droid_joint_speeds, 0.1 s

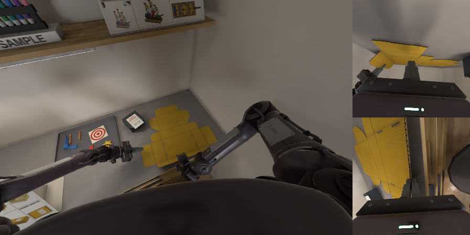R joints 65 26 -137 110 0 -65 32, 332 -64 847, 55 11 -83, -81 -16 -56, 3. L joints 40 58 -91 83 -11 28 35, 427 171 856, 22 -79 -58, 96 28 0, 0. Torso joints 886. Base. Head -9 54. Camera 127 -9 1587, 57 -9 -82, -15 -99 0

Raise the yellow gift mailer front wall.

[-0.45, 0.41, 0.97, 0.05, -1.15, 0.21, 0.11, 1.00, 0.00, 0.00, 0.00, -0.01, 0.00, 0.01, 0.00, 1.00, 0.000, 0.000, 0.000, 0.00, 0.00, 0.00]
